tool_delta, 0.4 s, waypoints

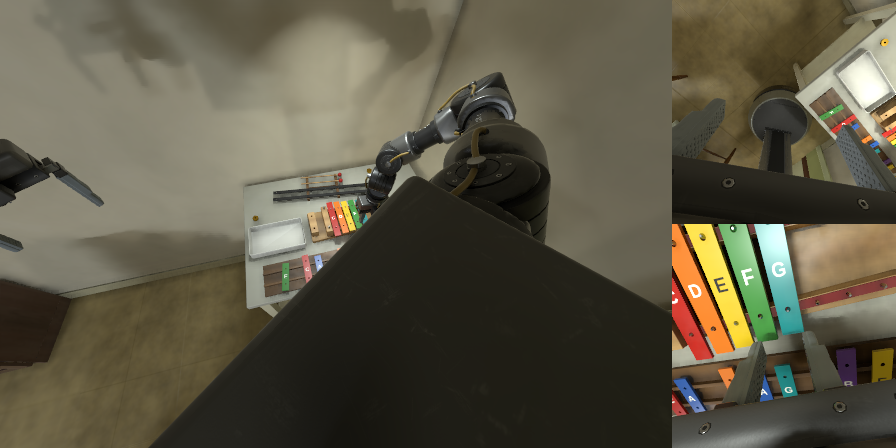R 120 721 486, -11 99 -3, 96 11 24, 37. L -473 313 209, 0 100 0, 66 0 75, 110. Base. Head -49 57. Camera 817, 0 84 54, 100 0 0

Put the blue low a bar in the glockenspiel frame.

R390433523488500500500 L500500500 E501500
